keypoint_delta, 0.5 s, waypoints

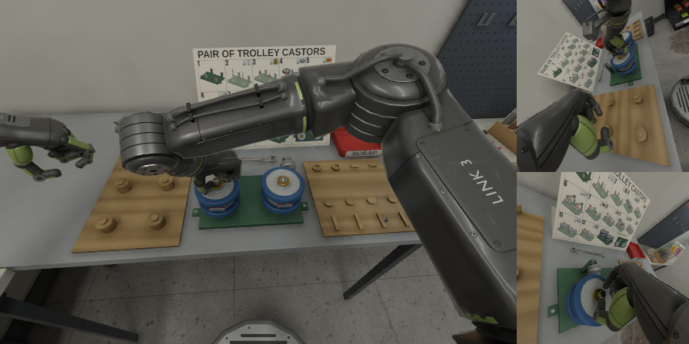R -89 379 307, 0 100 0, 57 0 82, 10, tips 17 29 106, 17 65 108, 7 43 74, -10 41 64, -21 39 60. L -365 322 288, 1 100 2, -83 1 -56, 13, tips 18 -27 106, 17 -67 107, 6 -44 75, -10 -40 66, -22 -39 59. Base. Head 0 48. Camera 489, 0 74 67, 100 0 0

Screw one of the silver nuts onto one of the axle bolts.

R499499503532500499468501501t500499501i500500500m500500500r500500501l500501499 L500500500496501498504501503t500500500i500500500m500500500r500500500l500500500 B500500500 E501499
